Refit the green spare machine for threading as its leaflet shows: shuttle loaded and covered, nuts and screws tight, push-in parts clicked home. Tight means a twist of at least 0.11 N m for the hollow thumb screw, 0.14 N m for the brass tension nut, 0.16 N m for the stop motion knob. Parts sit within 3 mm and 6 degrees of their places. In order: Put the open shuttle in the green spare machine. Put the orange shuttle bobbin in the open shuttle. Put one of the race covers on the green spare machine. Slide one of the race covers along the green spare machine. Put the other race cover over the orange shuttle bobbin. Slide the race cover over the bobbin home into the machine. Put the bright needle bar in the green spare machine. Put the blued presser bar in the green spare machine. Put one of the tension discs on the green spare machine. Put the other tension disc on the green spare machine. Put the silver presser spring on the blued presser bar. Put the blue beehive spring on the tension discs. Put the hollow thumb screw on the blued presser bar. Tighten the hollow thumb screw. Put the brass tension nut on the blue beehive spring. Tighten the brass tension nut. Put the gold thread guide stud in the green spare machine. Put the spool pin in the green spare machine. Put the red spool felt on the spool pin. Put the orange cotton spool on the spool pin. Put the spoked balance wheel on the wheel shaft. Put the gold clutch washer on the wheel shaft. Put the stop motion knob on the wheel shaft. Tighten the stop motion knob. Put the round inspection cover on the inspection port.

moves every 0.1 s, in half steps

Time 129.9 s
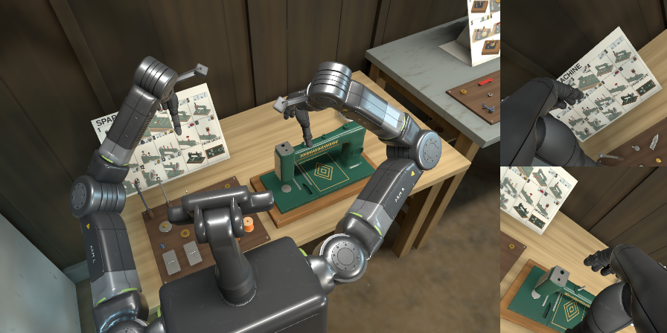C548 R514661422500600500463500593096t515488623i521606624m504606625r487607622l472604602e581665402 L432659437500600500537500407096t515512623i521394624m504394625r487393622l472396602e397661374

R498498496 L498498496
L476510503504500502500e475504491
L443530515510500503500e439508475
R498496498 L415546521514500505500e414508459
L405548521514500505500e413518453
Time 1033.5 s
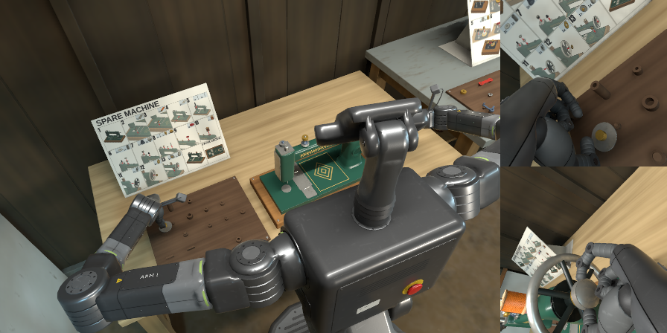C548 R582713479409500458461531586013t503527607i530565607m506545570r490541562l479540556e659672413 L403746416500600500537500407015t517474606i517431607m506457574r490460566l479461560e406671319

Rt508505498i495496498
Rt509504498i494496498
Rt509504497i493495497
Rt509504497i493494497
Rt509505497i494493497
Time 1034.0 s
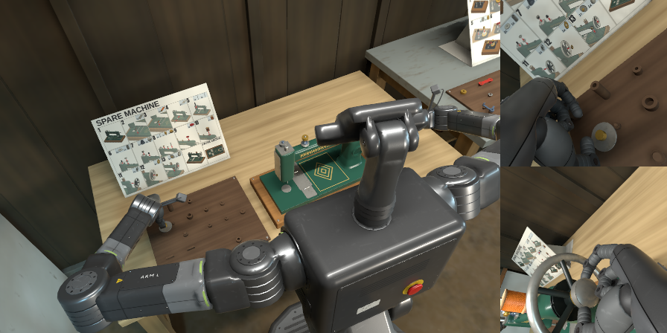C548 R582713479409500459461531586017t511525608i523570608m506545570r490541562l479540556e659672413 L404746416500600500537500407015t517474606i517431607m506457574r490460566l479461560e406671319

Rt507505497i495492497
Rt503498499i496499499
Rt501497499i498502500
Rt500496499i500504500
Rt498498500i502503500
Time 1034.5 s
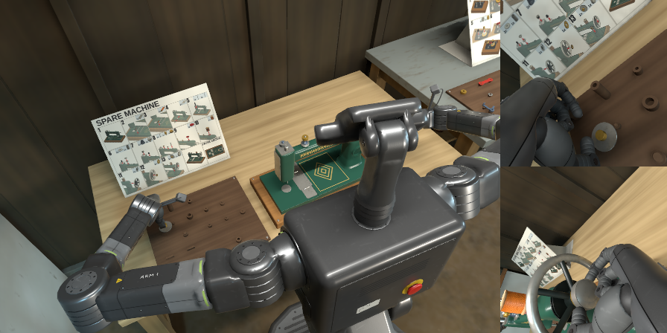C548 R582713479409500459461531586023t516521607i517572608m506545570r490541562l479540556e659672413 L403746416500600500537500407015t517474606i517431607m506457574r490460566l479461560e406671319

Rt493500500i508501500
Rt487502500i512497500
Rt486503500i513495500
Rt491504500i509494500
Rt498506500i502493499
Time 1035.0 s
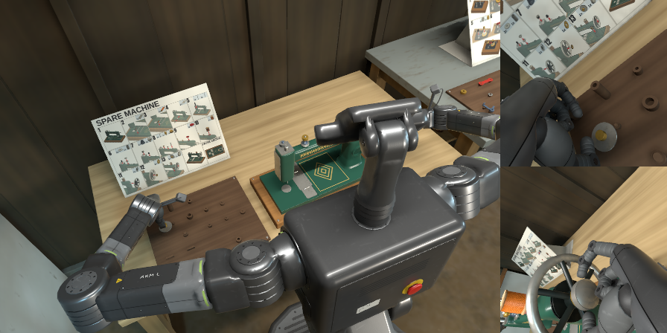C548 R582713479409500458461531586021t502522607i531570608m506545570r490541562l479540556e659672413 L403746416500600500537500407015t517474606i517431607m506457574r490460566l479461560e406671319

Rt504509499i497492498
Rt506510498i495491497
Rt506506499i496494498
Rt506505499i495495498
Rt507504499i494496498
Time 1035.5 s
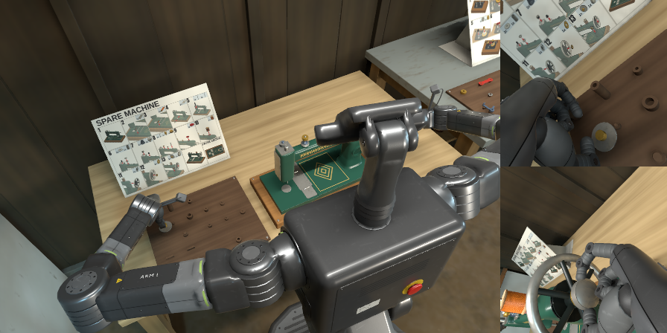C548 R582713479409500458461531586013t503527607i530565608m506545570r490541562l479540556e659672413 L403746416500600500537500407015t517474606i517431607m506457574r490460566l479461560e406671319

Rt508504498i494496498
Rt509504497i494496497
Rt510504497i494495497
Rt509504497i493494497
Rt508504497
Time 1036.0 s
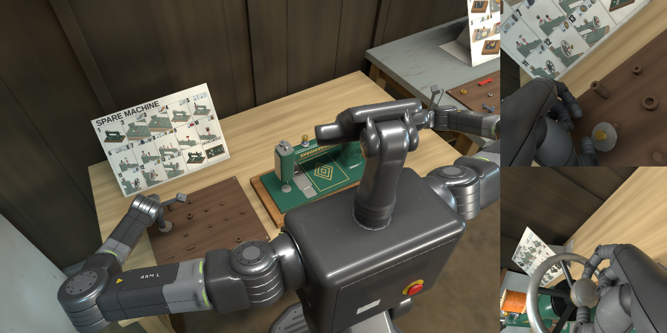C548 R582713479409500459461531586018t512525607i521571608m506545570r490541562l479540556e659672413 L404746416500600500537500407015t517474606i517431607m506457574r490460566l479461560e406671319

Rt506505497i497492497
Rt502498499i498500500
Rt501496500i499504500
Rt499496500i500504500
Rt495498500i505502500
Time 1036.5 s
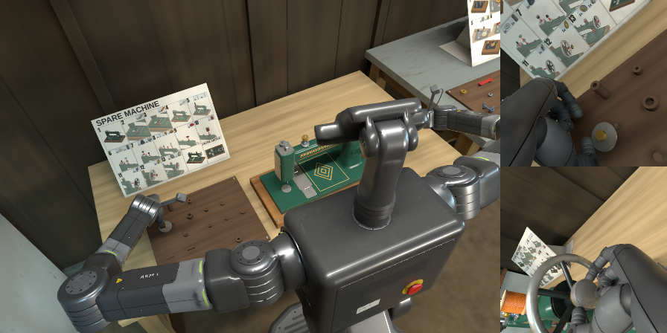C548 R582713479409500459461531586024t516521607i517573608m506545570r490541562l479540556e659672413 L403746416500600500537500407015t517474606i517431607m506457574r490460566l479461560e406671319

Rt489501500i511499500
Rt486503500i514496500
Rt488504500i511494500
Rt495505499i504493499
Rt501508499i498492498
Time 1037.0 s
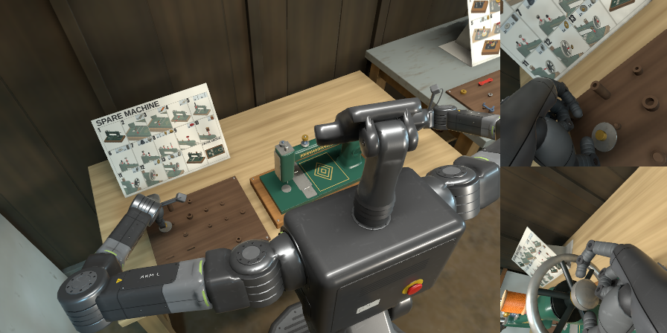C548 R582713479409500458461531586018t501524607i532568608m506545570r490541562l479540556e659672413 L403746416500600500537500407015t517474606i517431607m506457574r490460566l479461560e406671319

Rt505510499i495491498
Rt506507499
Rt507505499i496495498
Ri495495498
Rt508504498i494496497
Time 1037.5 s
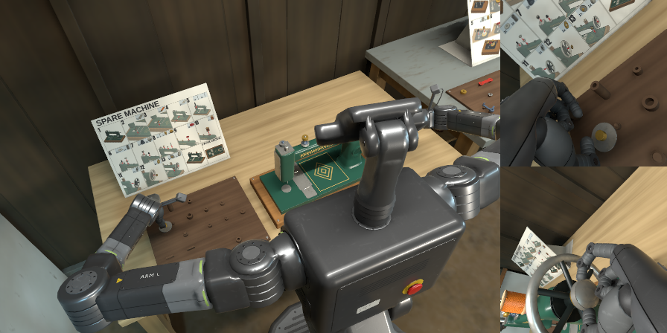C548 R582713479409500458461531586014t504527607i530566608m506545570r490541562l479540556e659672413 L403746416500600500537500407015t517474606i517431607m506457574r490460566l479461560e406671319

Rt509504498i494496497
Rt510504497i493495497
Rt509504497i493494497
Rt509504497i494493497
Ri496492497
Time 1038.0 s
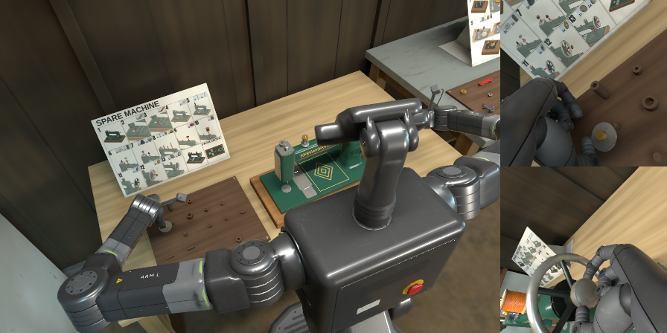C548 R582713479409500459461531586018t514525607i520571608m506545570r490541562l479540556e659672413 L404746416500600500537500407015t517474606i517431607m506457574r490460566l479461560e406671319

Rt503498499i497499499
Rt501497500i499502500
Rt500496500i500504500
Rt497498500i503503500
Rt492499500i509500500
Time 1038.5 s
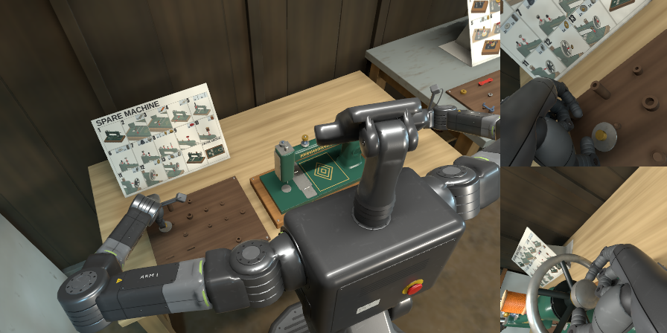C548 R582713479409500459461531586024t516520607i517574608m506545570r490541562l479540556e659672413 L403746416500600500537500407015t517474606i517431607m506457574r490460566l479461560e406671319

Rt487502500i513497500
Rt486504500i513495500
Rt492505499i507494499
Rt499507499i500493499
Rt505509499i496491498
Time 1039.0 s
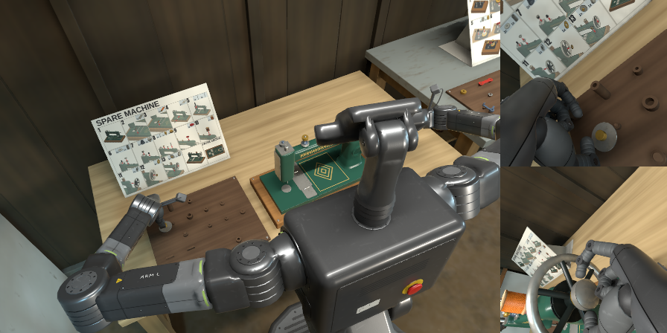C548 R582713479409500458461531586016t501525606i532567607m506545570r490541562l479540556e659672413 L403746416500600500537500407015t517474606i517431607m506457574r490460566l479461560e406671319

Rt505509499i495491498
Rt506506499i496494498
Rt506505499i495495498
Rt508505499i495495498
Rt509505498i494496497
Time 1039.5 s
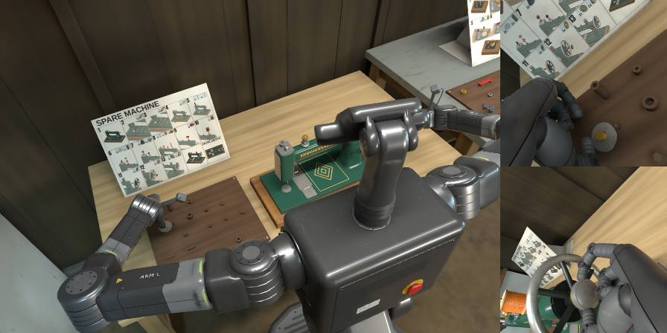C548 R582713479409500458461531586014t504527607i529567608m506545570r490541562l479540556e659672413 L403746416500600500537500407015t517474606i517431607m506457574r490460566l479461560e406671319

Rt509504497i493495497
Rt510504497i493494497
Rt509504497i493493497
Rt508505497i495492497
hold
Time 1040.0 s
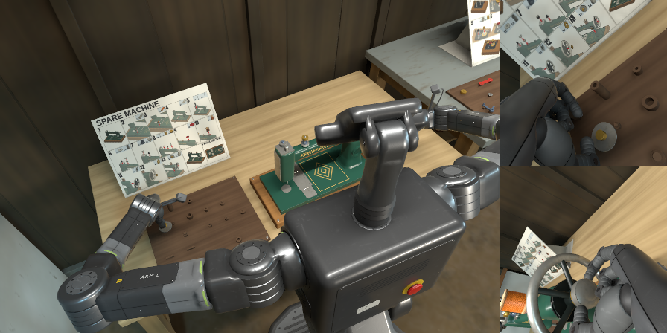C548 R582713479409500459461531586019t514524607i519571608m506545570r490541562l479540556e659672413 L403746416500600500537500407015t517474606i517431607m506457574r490460566l479461560e406671319

Rt501498499i498501499
Rt500496500i500504500
R498498500t498497500i502503500
Rt494499500i507501500
Rt488501500i511498500
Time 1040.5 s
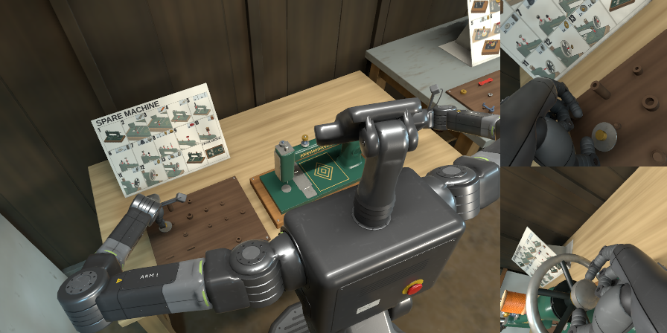C548 R582713479409500458461531586024t515520607i519574608m506545570r490541562l479540556e659672413 L403746416500600500537500407015t517474606i517431607m506457574r490460566l479461560e406671319

Rt485503500i513496500
Rt489504500i509495500
Rt496506499i503494499
Rt503509499i498492498
Rt506510499i496491498
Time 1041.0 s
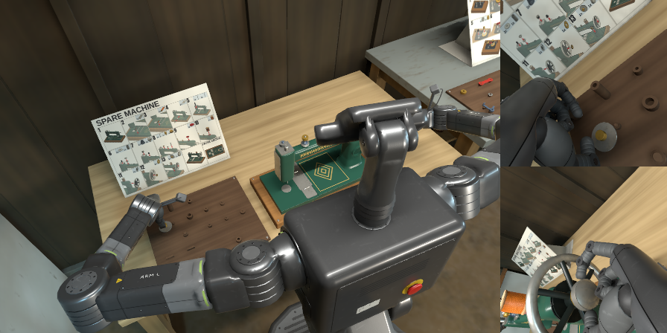C548 R582713479409500458461531586015t501526606i531566607m506545570r490541562l479540556e659672413 L403746416500600500537500407015t517474606i517431607m506457574r490460566l479461560e406671319

Rt507507499i496494498
Rt507505499
Rt507505498i495496498
Rt508505498i494496498
Rt509504498i493496498
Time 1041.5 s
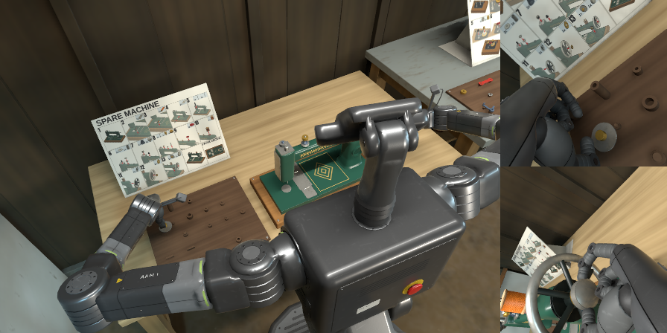C548 R582713479409500458461531586014t505527607i528567608m506545570r490541562l479540556e659672413 L404746416500600500537500407015t517474606i517431607m506457574r490460566l479461560e406671319

Rt510504498i493495498
Rt510504497i494494497
Rt509505497i495493497
hold
Rt502498499i497500500
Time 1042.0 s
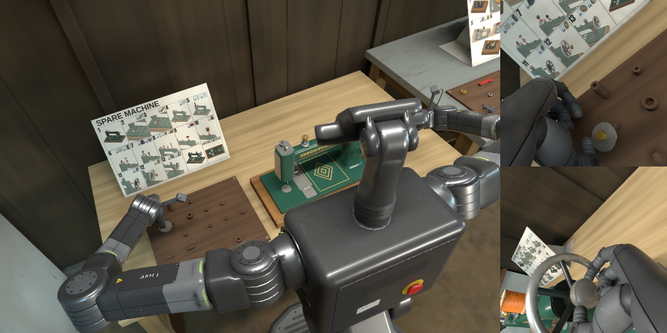C548 R582713479409500459461531586019t515524608i519570608m506545570r490541562l479540556e659672413 L404746416500600500537500407015t517474606i517431607m506457574r490460566l479461560e406671319

Rt501497499i499503500
Rt501496499i500504500
Rt497498500i504503500
Rt490500500i509500500
Rt486503500i513497500
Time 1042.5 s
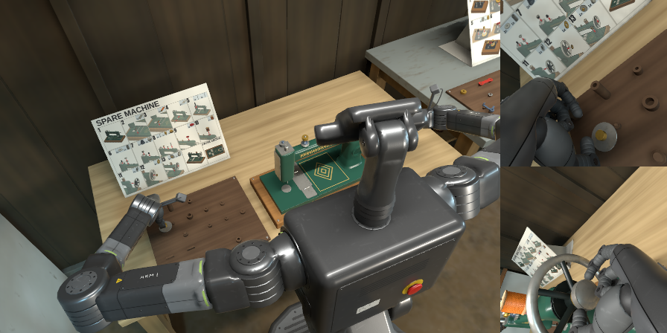C548 R582713479409500459461531586025t513520607i521574608m506545570r490541562l479540556e659672413 L403746416500600500537500407015t517474606i517431607m506457574r490460566l479461560e406671319

Rt487504500i512495500
Rt493505500i506494499
Rt500507499i499492498
Rt505509499i496491498
Rt507507499i496493498
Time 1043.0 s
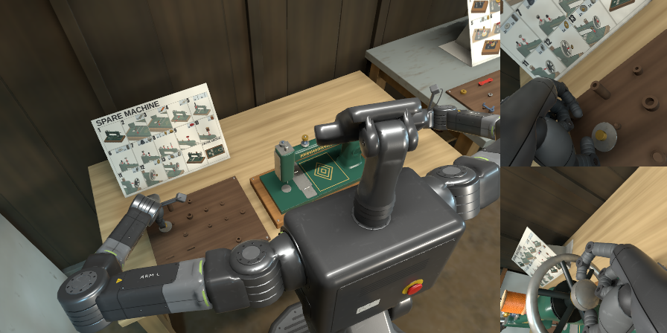C548 R582713479409500458461531586013t502527606i531565607m506545570r490541562l479540556e659672413 L403746416500600500537500407015t517474606i517431607m506457574r490460566l479461560e406671319

Ri496495498
Rt507505499
Rt508505498i495496498
Rt509504498i494496498
Rt510504498i493496498
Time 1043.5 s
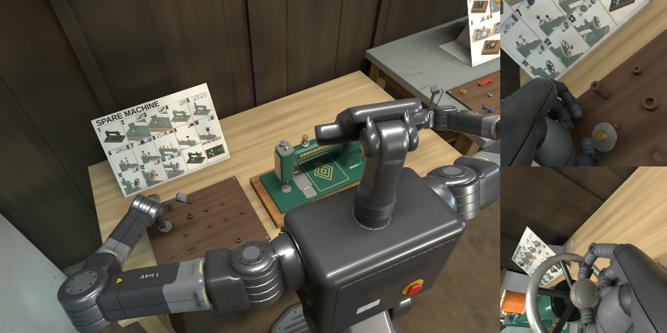C548 R582713479409500458461531586014t505527607i528567608m506545570r490541562l479540556e659672413 L404746416500600500537500407015t517474606i517431607m506457574r490460566l479461560e406671319

Rt510504497i493495497
Rt509504497i494493497
Rt507505497i495493498
Rt503498499i496499500
Rt502497499i499502500
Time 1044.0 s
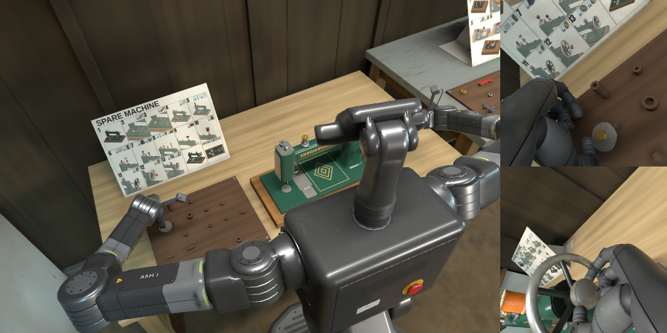C548 R582713479409500459461531586019t516523607i517570608m506545570r490541562l479540556e659672413 L403746416500600500537500407015t517474606i517431607m506457574r490460566l479461560e406671319

Rt501496499i500504499
Rt498497499i502503499
Rt493499500i507501500
Rt487502500i512498500
Rt486504500i514495500
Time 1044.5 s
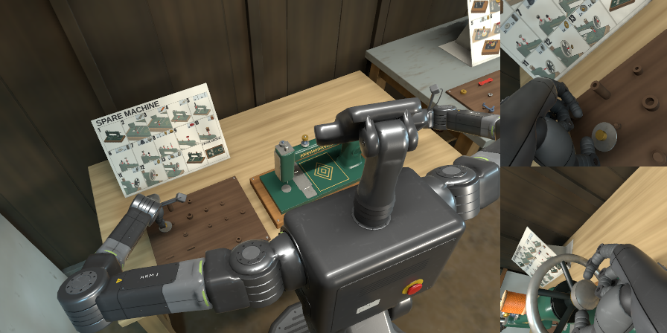C548 R582713479409500458461531586025t512520607i522574608m506545570r490541562l479540556e659672413 L403746416500600500537500407015t517474606i517431607m506457574r490460566l479461560e406671319

Rt491505500i509494500
Rt498507500i502493500
Rt503509499i496491498
Rt506509499i495491498
Rt506506499i495494498
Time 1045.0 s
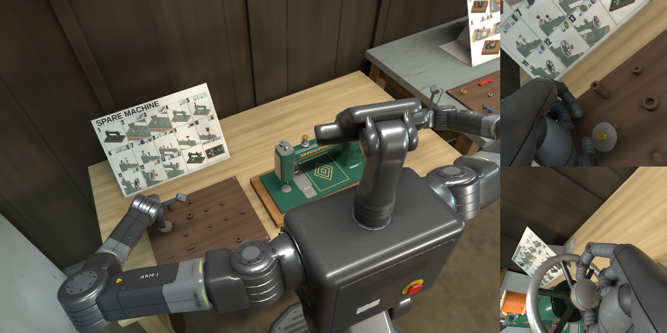C548 R582713479409500458461531586013t502527607i531565607m506545570r490541562l479540556e659672413 L403746416500600500537500407015t517474606i517431607m506457574r490460566l479461560e406671319

Rt507505499
Rt508505498i495495497
Rt508505498i494496497
Rt509504497i493496497
Rt510504497i493495497
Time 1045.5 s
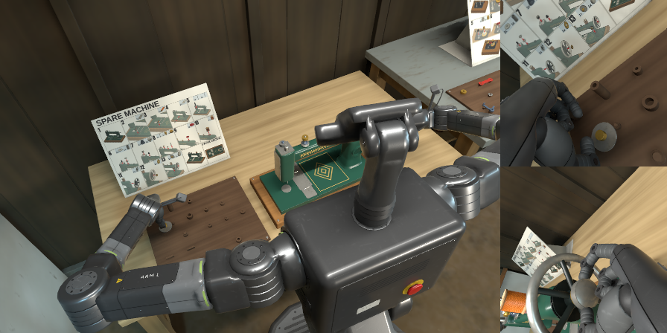C548 R582713479409500458461531586016t507526608i525569608m506545570r490541562l479540556e659672413 L404746416500600500537500407015t517474606i517431607m506457574r490460566l479461560e406671319

Rt510504497i494493497
Rt508505497i495492497
Rt506505497
Rt502498499i498500499
Rt501496500i499503500
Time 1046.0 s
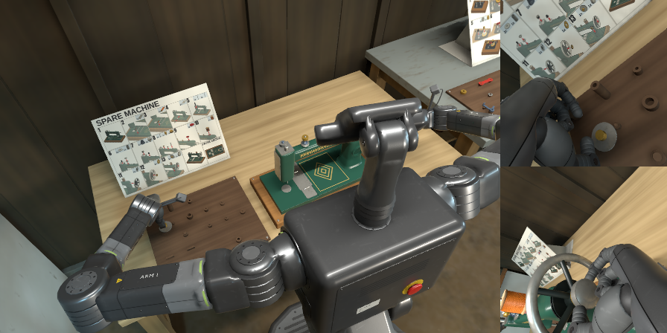C548 R582713479409500459461531586020t516523607i517571608m506545570r490541562l479540556e659672413 L403746416500600500537500407015t517474606i517431607m506457574r490460566l479461560e406671319

Rt500497500i501504500
Rt495498500i505502500
Rt489501500i510499500
Rt485503500i513496500
Rt488504500i511494500
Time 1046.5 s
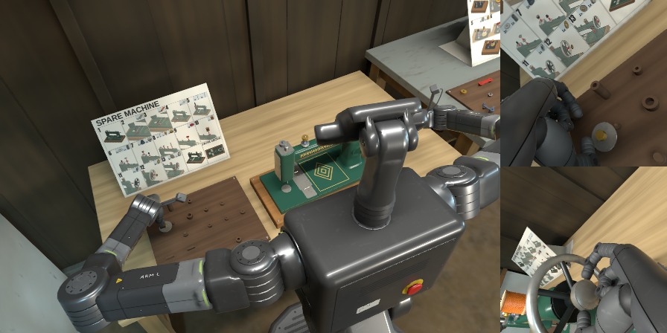C548 R582713479409500458461531586023t506521607i527572608m506545570r490541562l479540556e659672413 L403746416500600500537500407015t517474606i517431607m506457574r490460566l479461560e406671319

Rt495506499i505494499
Rt502508499i499492499
Rt505510499i495491498
Rt506507499
Rt507506499i496495498
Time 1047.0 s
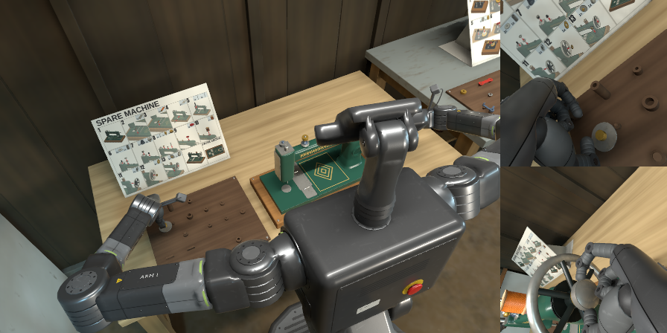C548 R582713479409500458461531586013t502527607i531565608m506545570r490541562l479540556e659672413 L403746416500600500537500407015t517474606i517431607m506457574r490460566l479461560e406671319

Rt507505498i495495497
Rt508505498i494496497
Rt509504497i493496497
Rt510504497i493495497
Rt509504497i493494497
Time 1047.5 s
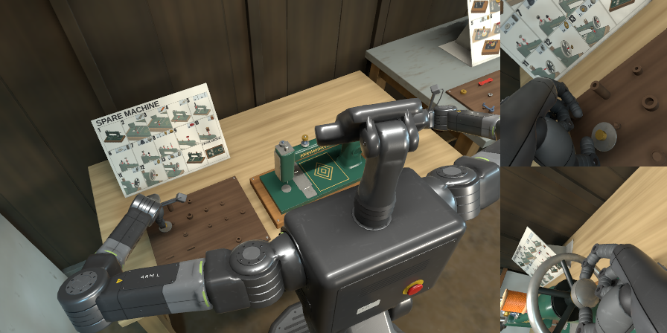C548 R582713479409500458461531586017t509526608i524570608m506545570r490541562l479540556e659672413 L404746416500600500537500407015t517474606i517431607m506457574r490460566l479461560e406671319

Rt508505497i494493497
Rt507505497
Rt502498499i497499499
Rt501497500i499502500
Rt500497500i500504500
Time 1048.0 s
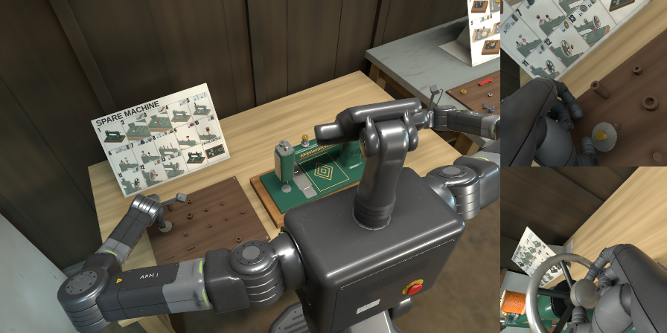C548 R582713479409500459461531586022t516522607i517571608m506545570r490541562l479540556e659672413 L403746416500600500537500407015t517474606i517431607m506457574r490460566l479461560e406671319

Rt497498500i503503500
Rt492500500i509500500
Rt487502500i513497500
Rt486504500i513495500
Rt492505499i507494499
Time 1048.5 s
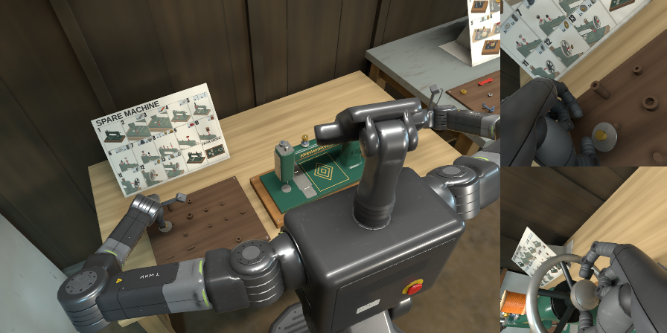C548 R582713479409500458461531586021t504522607i530571608m506545570r490541562l479540556e659672413 L403746416500600500537500407015t517474606i517431607m506457574r490460566l479461560e406671319

Rt499507499i500493499
Rt505509498i496491498
Rt505509499i495492498
Rt506506499
Rt507505499i496495498
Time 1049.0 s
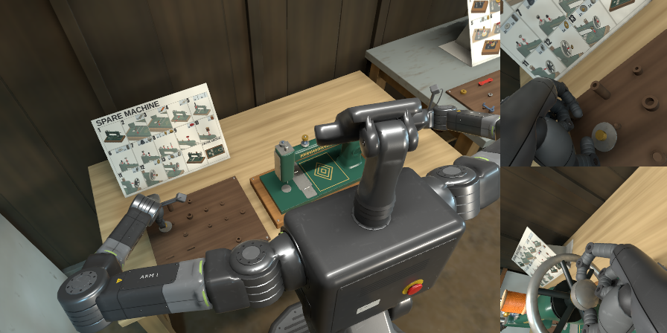C548 R582713479409500458461531586013t502527607i530565607m506545570r490541562l479540556e659672413 L403746416500600500537500407015t517474606i517431607m506457574r490460566l479461560e406671319

Rt508504499i495496498
Rt509504498i494496498
Rt510504497i493496497
Rt510504497i493495497
Rt509504497i493494497
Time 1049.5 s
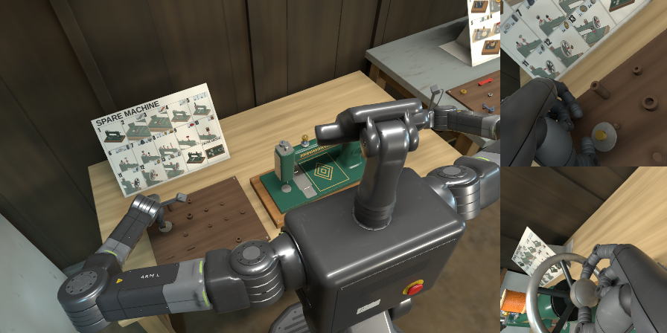C548 R582713479409500458461531586017t511526608i523570608m506545570r490541562l479540556e659672413 L404746416500600500537500407015t517474606i517431607m506457574r490460566l479461560e406671319

Rt508505497i495493497
hold
Rt502497499i499501500
Rt500496500i499504500
Rt498497500i501504500
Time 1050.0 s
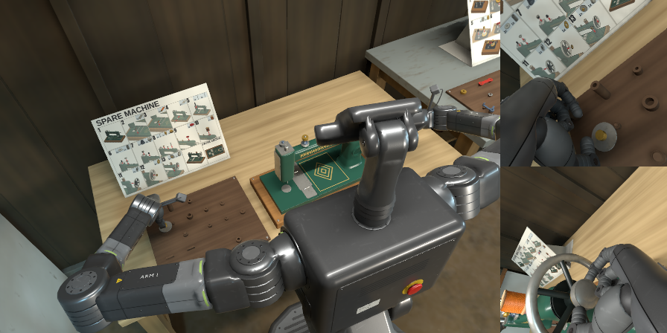C548 R582713479409500459461531586021t517522607i517571608m506545570r490541562l479540556e659672413 L403746416500600500537500407015t517474606i517431607m506457574r490460566l479461560e406671319

Rt494499500i506502500
Rt488501500i511498500
Rt486503500i514495500
Rt489504500i510494500
Rt496506499i503494499
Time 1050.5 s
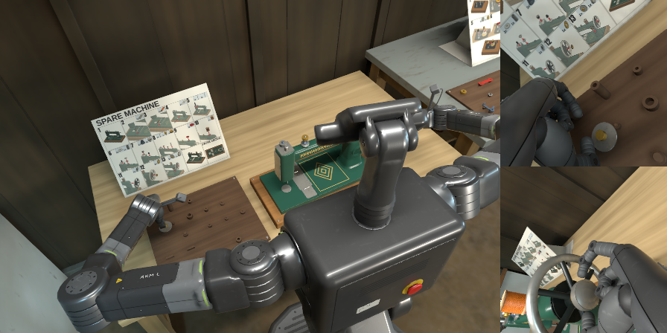C548 R582713479409500458461531586020t502523607i532570608m506545570r490541562l479540556e659672413 L403746416500600500537500407015t517474606i517431607m506457574r490460566l479461560e406671319

Rt503508499i497492498
Rt506510499i495491498
Rt507507499i496494498
Rt506505499i496495498
Rt507505498i495495497
